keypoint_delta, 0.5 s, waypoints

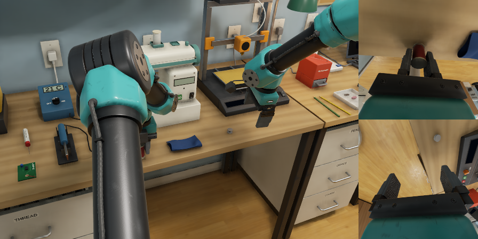R 258 550 874, -5 98 20, -22 -20 95, 94. L -100 656 807, 0 100 0, 96 0 28, 29. Camera 699, 2 56 83, 100 -3 0

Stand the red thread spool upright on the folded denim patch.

R500500500 L570464533493500499505500502
